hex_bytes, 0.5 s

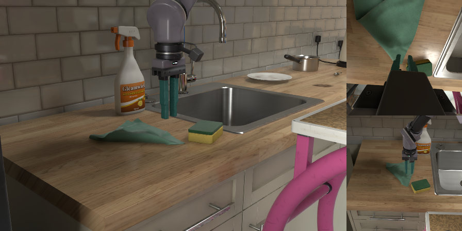R -10 259 956, 0 100 0, 68 0 73, 20. Camera 1236, 0 27 96, 100 0 0

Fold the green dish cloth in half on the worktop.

8F486B7F58007FD379A66
